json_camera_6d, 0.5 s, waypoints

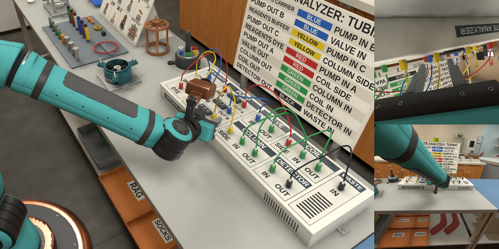R 68 -19 1066, 48 -25 84, -86 -34 39, 44. Camera 769, 0 -76 -65
{"arm": {"position": [0.068, -0.019, 1.066], "rotation": [-0.189, 0.909, 0.373, -0.859, -0.337, 0.386], "gripper": 0.044}}

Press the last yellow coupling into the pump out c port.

{"arm": {"position": [0.058, -0.019, 1.045], "rotation": [-0.217, 0.923, 0.318, -0.859, -0.335, 0.388], "gripper": 0.045}}
